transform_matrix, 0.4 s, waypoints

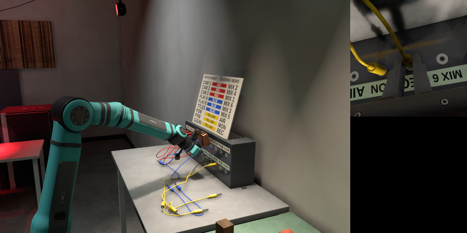R 758 414 79, 71 13 -69, -19 98 0, 13. Camera 390 -941 604, 15 97 -20, 99 -15 -1
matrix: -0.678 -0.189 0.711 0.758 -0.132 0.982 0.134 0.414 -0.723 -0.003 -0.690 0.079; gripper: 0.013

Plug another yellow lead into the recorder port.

matrix: -0.667 -0.194 0.719 0.767 -0.133 0.981 0.141 0.416 -0.733 -0.002 -0.680 0.079; gripper: 0.000
